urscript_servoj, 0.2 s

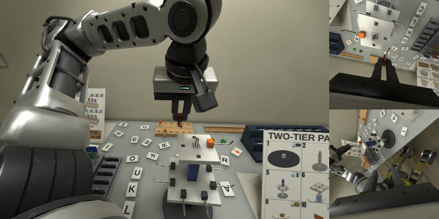R joints 129 63 -103 120 -30 69 39, 304 -108 1132, -18 68 -71, 18 -69 -71, 36. L joints 140 58 -102 132 111 -105 -65, 313 247 1105, 25 25 -94, -71 70 0, 13. Torso joints 374. Base. Head 48 29. Camera 101 68 1273, 58 65 -49, 74 -67 0
servoj([2.2545, 1.0926, -1.8061, 2.0889, -0.5301, 1.2120, 0.6881]) # right
rq_move(172) # right
servoj([2.4508, 1.0127, -1.7865, 2.3044, 1.9440, -1.8321, -1.1346]) # left
rq_move(225) # left
set_torso([0.374])
set_base([0.000, 0.000, 0.0000])
set_head([0.8395, 0.5071])

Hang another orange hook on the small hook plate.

servoj([2.2556, 1.0925, -1.8054, 2.0881, -0.5294, 1.2124, 0.6887]) # right
servoj([2.4596, 0.8317, -1.7467, 2.2980, 2.0523, -1.7645, -0.9712]) # left
rq_move(255) # left
